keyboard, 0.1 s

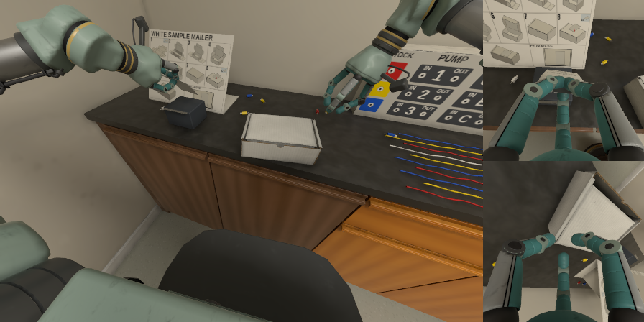R 270 228 444, -33 94 6, -93 -34 15, 29, tips 0 -23 147, 19 11 146, -19 11 146. L -215 185 538, 28 53 80, 90 -43 -4, 0, tips 0 7 146, 6 -1 147, -5 -4 145. Base. Head 13 46. Camera 377, 0 72 69, 100 0 0

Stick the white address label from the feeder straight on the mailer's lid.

R> d1 L> d23 f1 s6 q1 z25
